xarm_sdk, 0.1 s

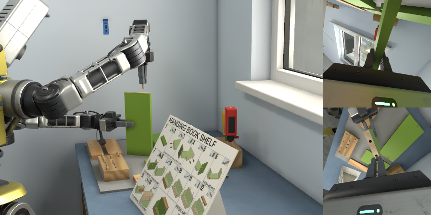R 526 -289 321, 0 0 -100, 100 -1 0, 6. L 517 -236 142, 12 -99 1, 99 12 0, 18. Base. Camera -1061 -1140 613, 88 43 -22, 43 -90 -3
right.set_servo_cartesian([526.1, -289.1, 320.9, 179.8, 0.1, 89.3])
right.set_gripper_position(46)
left.set_servo_cartesian([516.9, -236.5, 142.0, 12.2, 89.4, -71.0])
left.set_gripper_position(137)
base.move(0.0, 0.0, 0.0)

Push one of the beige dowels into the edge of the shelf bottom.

right.set_servo_cartesian([525.3, -290.0, 318.3, 179.8, 0.1, 89.3])
right.set_gripper_position(1)
left.set_servo_cartesian([516.9, -236.7, 141.3, 21.1, 89.9, -62.2])
left.set_gripper_position(0)
